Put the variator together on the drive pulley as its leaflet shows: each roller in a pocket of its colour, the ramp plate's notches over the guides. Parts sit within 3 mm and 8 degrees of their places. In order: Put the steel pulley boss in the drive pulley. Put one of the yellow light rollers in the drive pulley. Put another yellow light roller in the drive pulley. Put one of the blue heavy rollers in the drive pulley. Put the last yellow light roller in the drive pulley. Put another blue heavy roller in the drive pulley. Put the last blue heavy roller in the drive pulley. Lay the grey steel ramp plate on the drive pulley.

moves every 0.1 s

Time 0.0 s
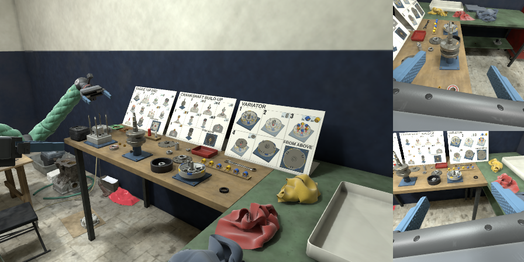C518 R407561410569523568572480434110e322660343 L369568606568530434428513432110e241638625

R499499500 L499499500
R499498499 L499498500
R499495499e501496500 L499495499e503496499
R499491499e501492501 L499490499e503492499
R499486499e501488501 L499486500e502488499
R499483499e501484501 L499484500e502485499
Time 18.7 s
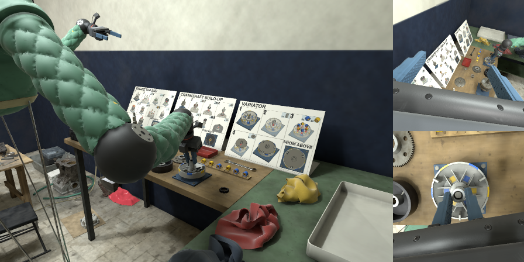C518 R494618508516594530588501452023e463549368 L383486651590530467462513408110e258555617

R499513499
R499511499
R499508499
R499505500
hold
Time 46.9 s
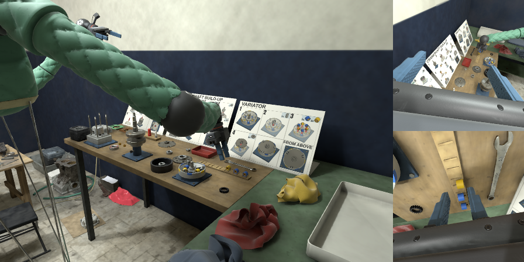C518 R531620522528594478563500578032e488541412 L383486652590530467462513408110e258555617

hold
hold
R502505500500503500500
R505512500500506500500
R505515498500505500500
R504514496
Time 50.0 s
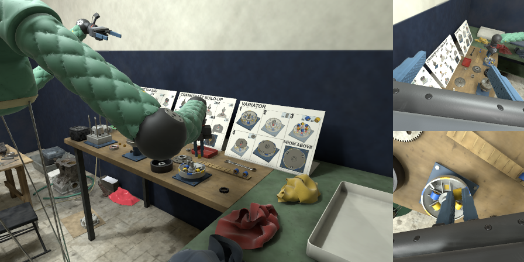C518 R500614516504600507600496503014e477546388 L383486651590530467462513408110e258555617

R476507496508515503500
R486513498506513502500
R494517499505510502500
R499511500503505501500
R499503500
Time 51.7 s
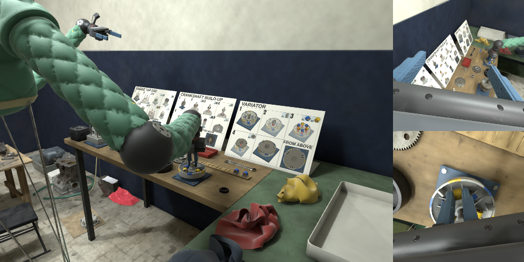C518 R495625515503599515599500485014e470552383 L383486652590530467462513408110e258555617

hold
R500499499500500500514
R500499499500500500504
hold
hold
R497499500
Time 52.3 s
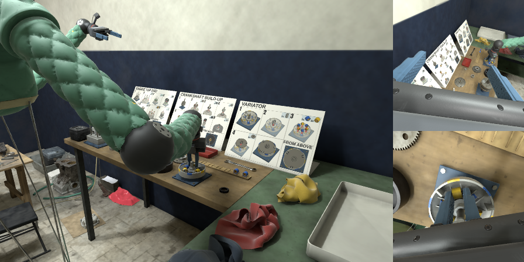C518 R495625515503599515599500485018e470552383 L383486651590530467462513408110e258555617

hold
R499493500
R500483499499498500500
R502475498497494499500
R505472498494488498500
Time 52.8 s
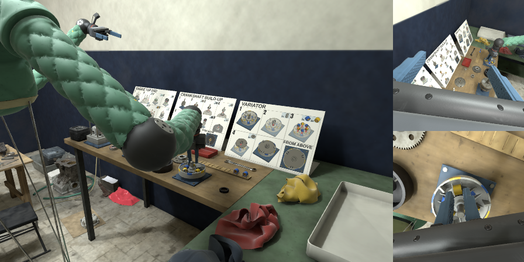C518 R495620515503599513599499489018e473550383 L383486652590530467462513408110e258555617

R510478498492485497503
R519488499491484497500
R524496499491484497503
R527499500491484497500
R527500499492484497503
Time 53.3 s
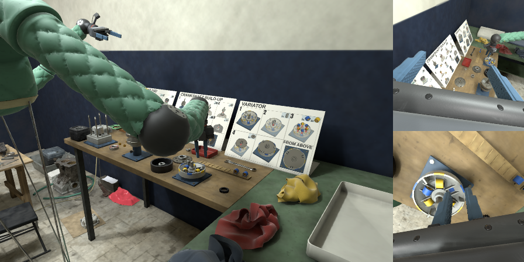C518 R506614515506600498598494519023e480545391 L383486652590530467462513408110e258555617

R528499499492484497500
R528498499492484497500
R527499499492484497500
R527500499492484496505
R529501499491484496500
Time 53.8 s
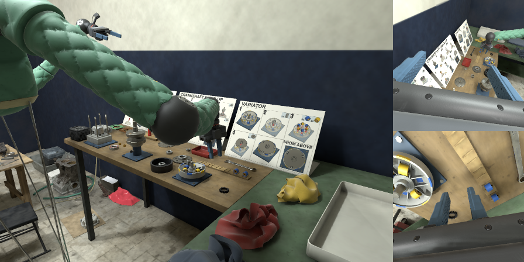C518 R521615514514598486587494549031e485541399 L383486651590530467462513408110e258555617

R529503500491484497500
R529506501492484497500
R528508500493485497500
R525508499493487497500
R517505499495491497500
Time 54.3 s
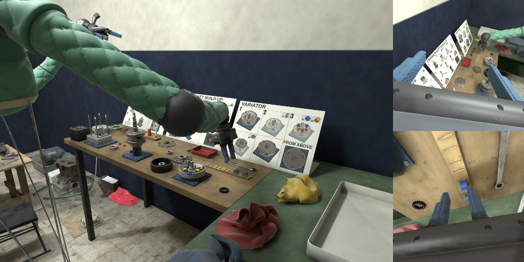C518 R536619514523595478572499570031e489539408 L383486652590530467462513408110e258555617

R508502500
hold
hold
hold
R502506497500497500500
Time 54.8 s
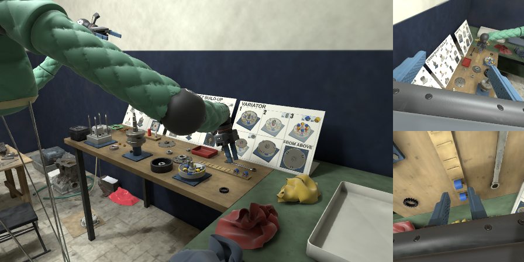C518 R539620514526593476567500574031e489539409 L383486651590530467462513408110e257555617

R504514494500495500500
R505516494500496500500
R504513495e495509506
R503511496
R502510496
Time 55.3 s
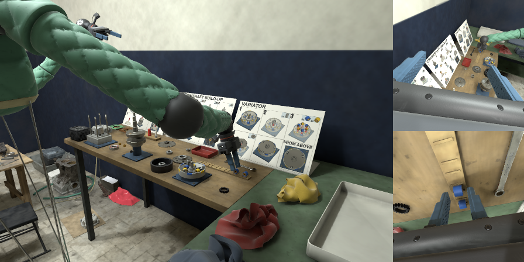C518 R542629512527593477563500577031e487541409 L383486651590530467462513408110e257555617

R501505498
hold
hold
R499498499501500500476
hold
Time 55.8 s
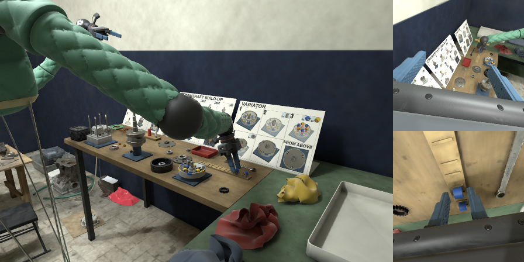C518 R542630512527594478563500577031e487541408 L383486652590530467462513408110e258555617

hold
hold
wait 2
R499497499500499500500
R496488499500496501500
R492478500500492503500
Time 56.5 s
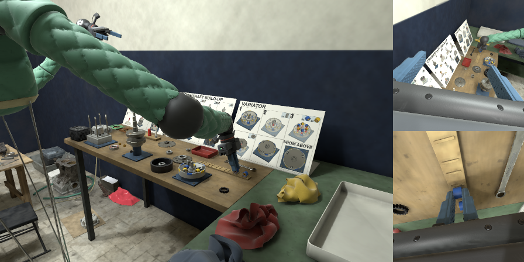C518 R542628511527594479561500579014e487540407 L383486652590530467462513408110e258555617

R488474500501487505500
R486475499501484506500
R484478499501483506500
R481481500501484506500
R478485500501484507500
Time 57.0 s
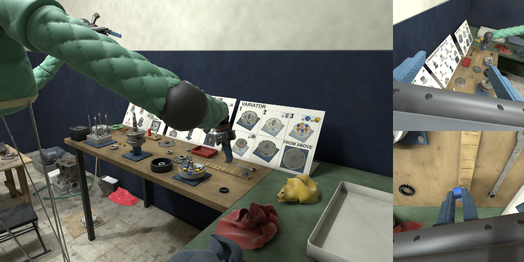C518 R534616512523597487537504593014e490532399 L383485651590530467462513408110e257555617

R476489499501483506500
R472494498501483506500
R468497497501483507500
R467499498501483507500
R467499498501483506500
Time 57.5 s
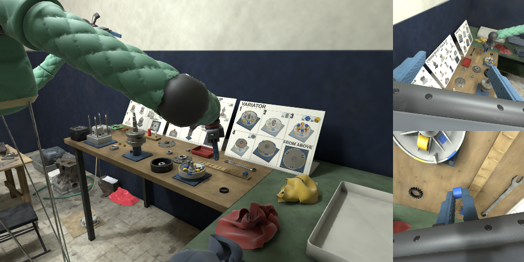C518 R519614511514599495505504600014e490528392 L383486651590530467462513408110e258555617

R467499498501484506500
R468499498501484506500
R470502498500483507500
R475506498500484506500
R484512498501486505500
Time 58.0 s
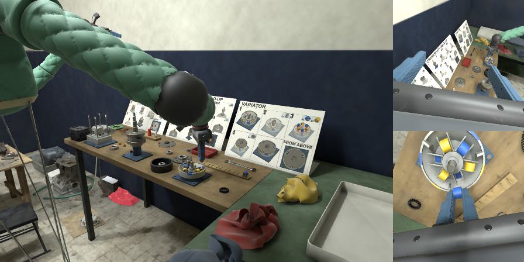C518 R503615511504600499474502597014e489527389 L383486651590530467462513408110e258555617

R492517499501489504500
R498511499501494503500
R499503500
hold
hold
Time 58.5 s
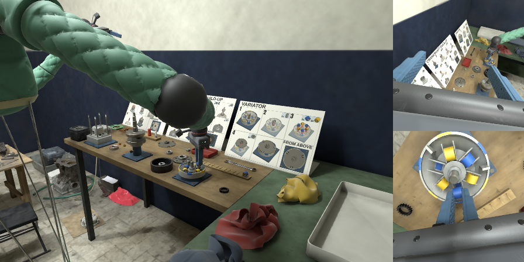C518 R501620510499600501464499593014e489528389 L383486651590530467462513408110e258555617

hold
hold
R499500499
R499503500
R499506500
R499508500
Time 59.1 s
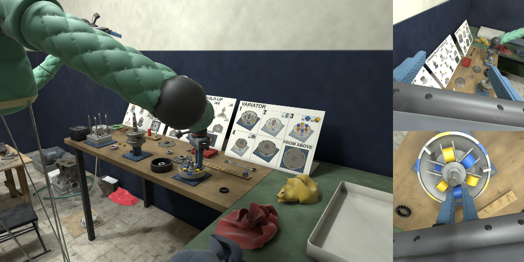C518 R501623510499600500464499593014e488529390 L383486651590530467462513408110e258555617

R499508499
R499506499
R499503499
hold
hold
R499499499499500500514
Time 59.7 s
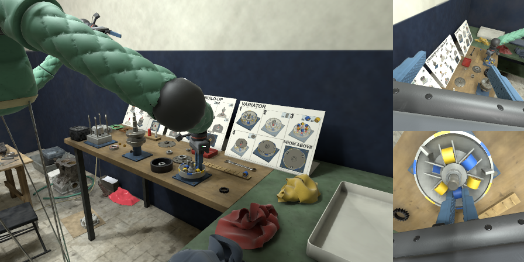C518 R501625510500600501464499593014e488530390 L383486651590530467462513408110e258555617

R499499499499500500504
hold
R500499498
hold
hold
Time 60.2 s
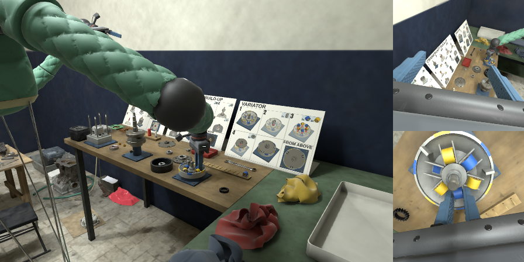C518 R501625510499600500464500593018e488530390 L383486651590530467462513408110e258555617

R499493500500501500500
R500483500500503499500
R502475500500507497500
R505473499500512495500
R511478499499515494503
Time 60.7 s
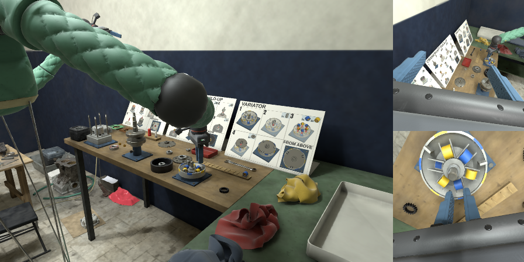C518 R502617510503600500474501597018e489527389 L383486651590530467462513408110e258555617

R521488498499516494500
R527496498499516493503
R529499498499516493500
R529499498499517493503
R530499498499517493500
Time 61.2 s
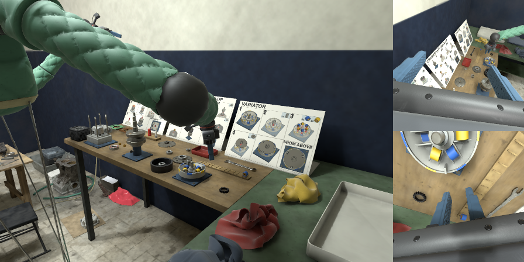C518 R517614509515599495505505600026e490528391 L383486652590530467462513408110e258555617

R529499498500516493503
R529499497500516493500
R529500497499516493500
R529501498499517493500e499514519
R530503498499516493500
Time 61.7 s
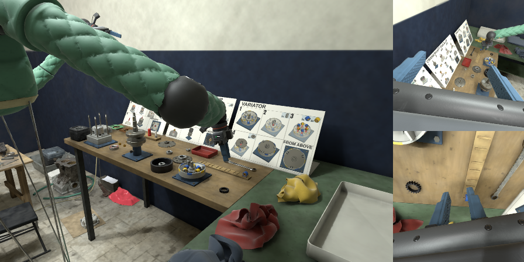C518 R533615508524596487536504593029e490531396 L383486651590530467462513408110e258555617

R531507497499516493500
R528508497499515493506
R523509498499513494500
R516505498500508496500
R506501499500503498500
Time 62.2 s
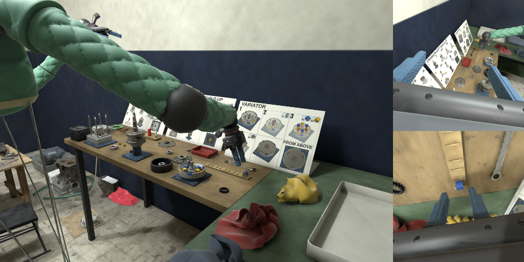C518 R547620507529593479558500581035e489535403 L383486652590530467462513408110e258555617

R501498499500501499497
hold
hold
hold
hold
R502506497500503500500
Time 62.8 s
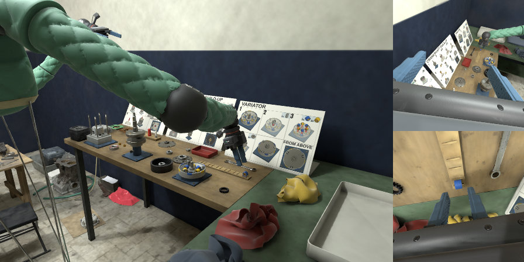C518 R548620507529593479559500581032e489535403 L383486651590530467462513408110e258555617

R505513495500506500500
R505515495500505500500
R504513496500503500500
R503512496
R502510496
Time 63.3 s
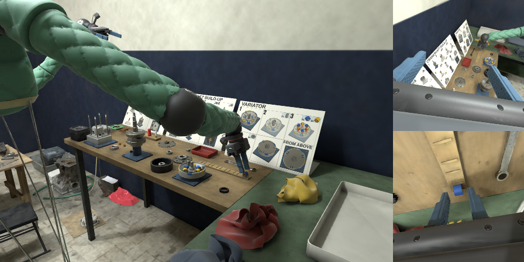C518 R550628505527593477564500577032e488538406 L383486651590530467462513408110e258555617

R501505497
hold
hold
R499499499500500500475
hold
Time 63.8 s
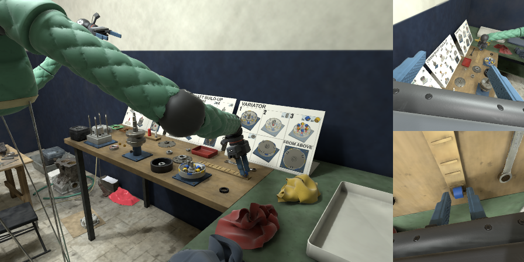C518 R551630504527593477564500577018e488539406 L383486651590530467462513408110e258555617

hold
R499498500
R496492500501502500500
R491481499503506501500
R486473498506510502500
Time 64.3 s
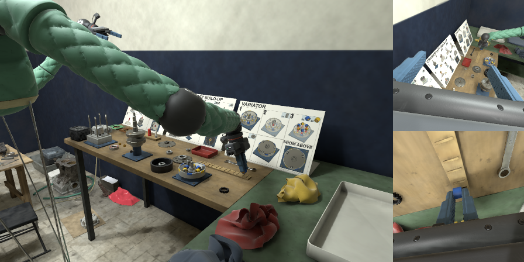C518 R549625504525594478569498573014e488538404 L383486652590530467462513408110e258555617

R481471498508514503500
R477474497508516503500
R473477497508517503500
R468484497508516503500e493504486
R463491496508516504500
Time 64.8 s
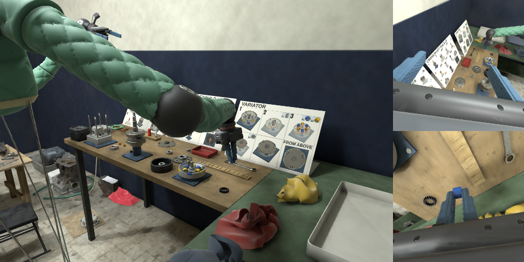C518 R534614503515598487587493549014e487535393 L383485651590530467462513408110e258555617

R457496495508517504500
R457498495508517503500
R455499495509516503500
R455499495509516504500
R456499495509516504500
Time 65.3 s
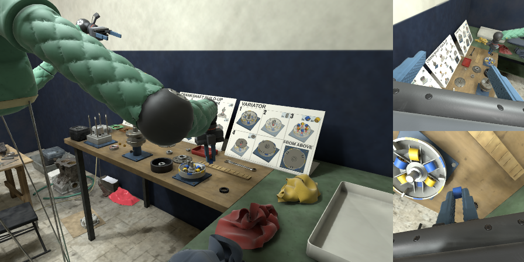C518 R511613501507600499598494519014e481535380 L383485651590530467462513408110e258555617

R456499496508516503500
R458500496508516503500
R462503496508516504500
R472509497508515503500
R485517499507512502500
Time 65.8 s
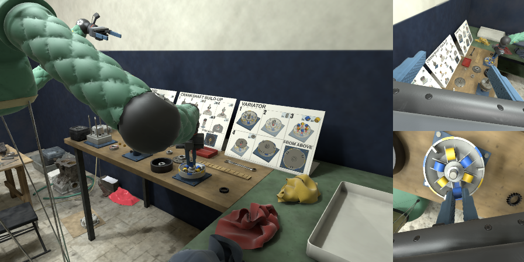C518 R492617499503599513599498489014e475535370 L383485651590530467462513408110e258555617

R496515500504507502500
R499508500502503501500
hold
hold
hold
R499500499
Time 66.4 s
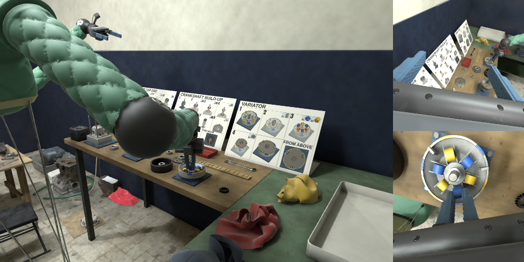C518 R492620499503599515599500485014e473537369 L383486651590530467462513408110e258555617

R499503499
R499506499500501500500
R500508499
R499508499
R499506500
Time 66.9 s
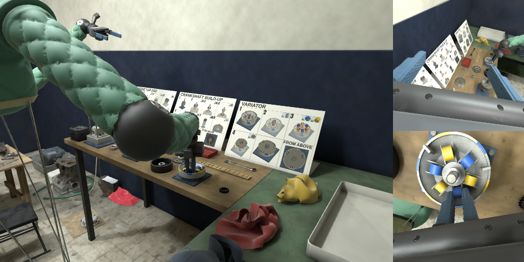C518 R492624499503599515599500484014e473538369 L383486651590530467462513408110e258555617

R499503500
hold
hold
R499499499500500500515
R499499500500500500504
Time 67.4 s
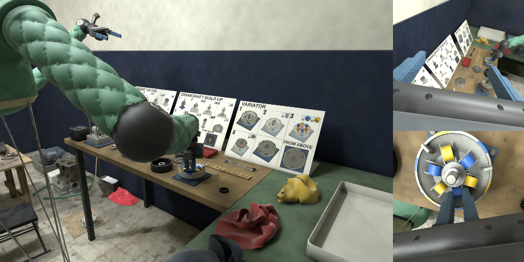C518 R493625499503599515599500484023e472539369 L383486651590530467462513408110e258555617

hold
hold
R499497500
R499487500501500500500
R499476501502500500504
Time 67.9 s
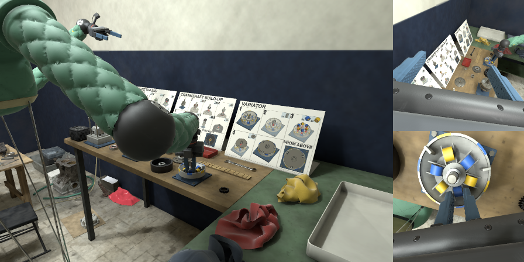C518 R492622500503599516599500484018e473538369 L383486652590530467462513408110e258555617

R498471509503500499500
R498473520504500499513
R496483536504500499500
R495493548503500500509
R493499554502500500500
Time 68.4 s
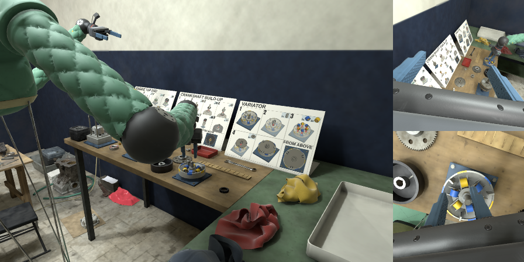C518 R491614517503597522599500484040e474543377 L383486651590530467462513408110e258555617

R493500555502500499509
R491499554503500499500
R489499553503500499507
R486498552
R483499551502500500500e492526553
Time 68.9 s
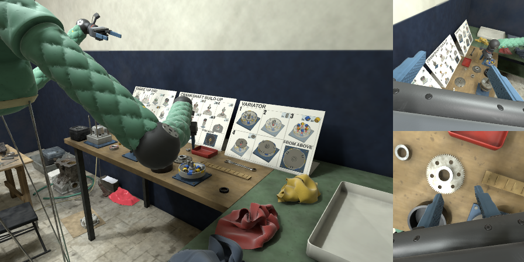C518 R486614546504597525599500484056e473559403 L383486652590530467462513408110e258555617

R480499550503500500500e490525552
R477499549503500499500
R474499547502500499500
R472499545502500499500
R471499543503500499500
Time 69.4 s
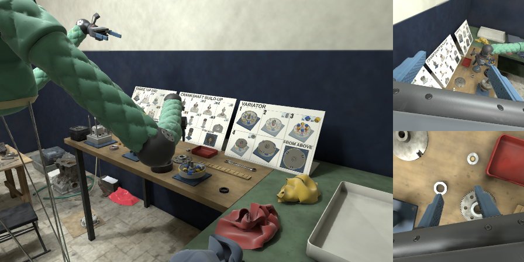C518 R473614572505595529599500484056e468569427 L382486652590530467462513408110e258555617

R470500544
R471500543502500500500
R471502543503500500500e480512547
R475508544
R479513542502500500500
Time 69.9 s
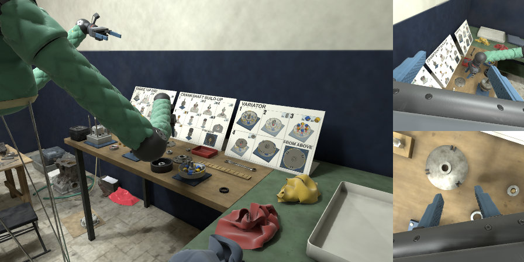C518 R459617595505594532599500484056e459575450 L382486652590530467462513408110e258555617

R487511533502500499500
R491509523
R496504511
hold
hold
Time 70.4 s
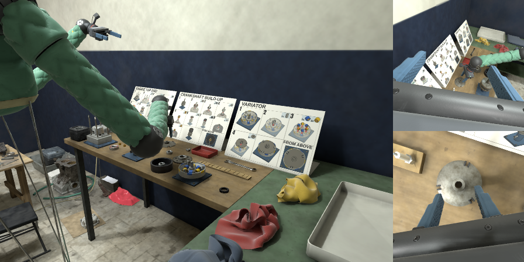C518 R455621606506594534599499484056e455576460 L382486652590530467462513408110e258555617

R500498498501500500500
hold
R500500499
R500508502
R501515505
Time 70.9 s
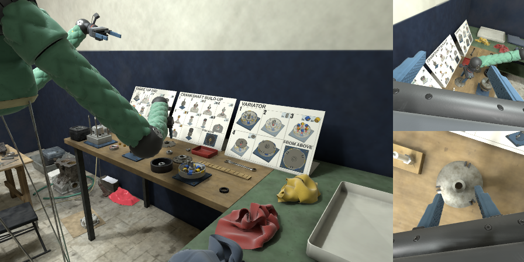C518 R455624607506594534599499484056e454577461 L382486652590530467462513408110e258555617

R501516505
R502514504
R501513504
R500511503500500500500
R500506501
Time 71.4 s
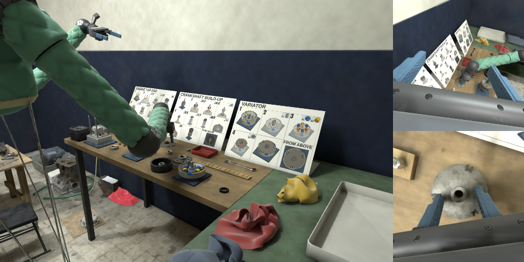C518 R455632610506594534599500484056e452577464 L382486652590530467462513408110e258555617

R500501500
hold
R500498498500500500462
hold
R500499499
hold
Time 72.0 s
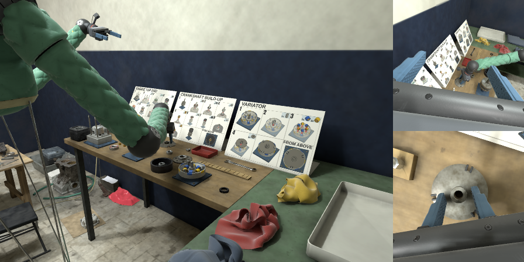C518 R456632610506594534599500484035e452578464 L382486652590530467462513408110e258555617

hold
hold
R500496498
R500487498500503500500
R501474499500506500500
